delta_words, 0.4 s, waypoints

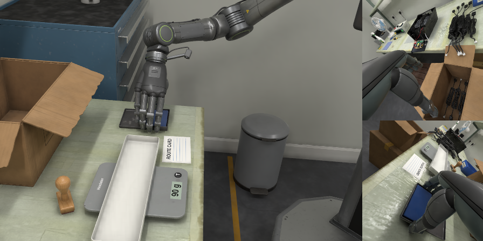R -42 577 1008, -4 100 0, -4 0 -100, 106, tips 18 -5 148, 26 118 149, 5 119 149, -15 118 145, -33 115 127. L 338 385 298, 0 100 0, 75 0 66, 114, tips 18 13 147, 25 -124 148, 5 -124 149, -15 -125 145, -33 -123 122. Camera 594, 3 50 86, 100 -6 0

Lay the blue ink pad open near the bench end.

R right 30 up 1 away 8 cw 1 close 15t500512501i500493501m500497500r500498500 L right 0 tipaway 0
